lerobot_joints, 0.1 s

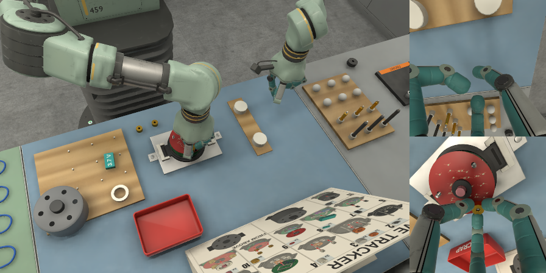R joints 105 -3 -112 72 -94 89 -160, 523 72 60, 0 0 -100, 92 39 0, 14, tips 0 -14 146, 13 8 146, -13 7 146. L joints 98 63 -94 107 -123 113 -153, 459 358 79, 0 0 -100, -94 -34 -1, 9, tips 0 0 147, 16 -10 108, -16 -10 109. Torso joints 252. Base. Camera 845 -92 721, -44 27 -86, 40 91 8
{"right_j1.pos": 105.3, "right_j2.pos": -2.7, "right_j3.pos": -111.6, "right_j4.pos": 72.1, "right_j5.pos": -94.2, "right_j6.pos": 88.6, "right_j7.pos": -159.9, "right_grip.pos": 10, "right_thumb_x.pos": 0.0, "right_thumb_y.pos": -14.3, "right_thumb_z.pos": 145.9, "right_index_x.pos": 12.9, "right_index_y.pos": 7.5, "right_index_z.pos": 145.8, "right_middle_x.pos": -13.5, "right_middle_y.pos": 7.3, "right_middle_z.pos": 146.3, "left_j1.pos": 98.4, "left_j2.pos": 62.6, "left_j3.pos": -93.7, "left_j4.pos": 106.9, "left_j5.pos": -122.8, "left_j6.pos": 112.9, "left_j7.pos": -152.7, "left_grip.pos": 7, "left_thumb_x.pos": 0.0, "left_thumb_y.pos": -0.2, "left_thumb_z.pos": 146.8, "left_index_x.pos": 16.4, "left_index_y.pos": -9.7, "left_index_z.pos": 108.4, "left_middle_x.pos": -16.3, "left_middle_y.pos": -9.6, "left_middle_z.pos": 108.5, "t1.pos": 252.4, "forward.pos": 0.0, "left.pos": 0.0, "turn_left.pos": 0.0}

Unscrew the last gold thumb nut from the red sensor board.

{"right_j1.pos": 105.9, "right_j2.pos": -2.4, "right_j3.pos": -111.1, "right_j4.pos": 72.4, "right_j5.pos": -94.0, "right_j6.pos": 88.9, "right_j7.pos": -156.0, "right_grip.pos": 11, "right_thumb_x.pos": 0.0, "right_thumb_y.pos": -15.8, "right_thumb_z.pos": 145.8, "right_index_x.pos": 14.4, "right_index_y.pos": 8.0, "right_index_z.pos": 145.8, "right_middle_x.pos": -14.5, "right_middle_y.pos": 7.7, "right_middle_z.pos": 146.2, "left_j1.pos": 98.5, "left_j2.pos": 62.6, "left_j3.pos": -93.7, "left_j4.pos": 106.9, "left_j5.pos": -122.8, "left_j6.pos": 112.9, "left_j7.pos": -152.6, "left_grip.pos": 7, "left_thumb_x.pos": 0.0, "left_thumb_y.pos": -0.6, "left_thumb_z.pos": 146.8, "left_index_x.pos": 16.5, "left_index_y.pos": -9.8, "left_index_z.pos": 108.7, "left_middle_x.pos": -16.5, "left_middle_y.pos": -9.8, "left_middle_z.pos": 109.3, "t1.pos": 252.5, "forward.pos": 0.1, "left.pos": -0.1, "turn_left.pos": 0.0}
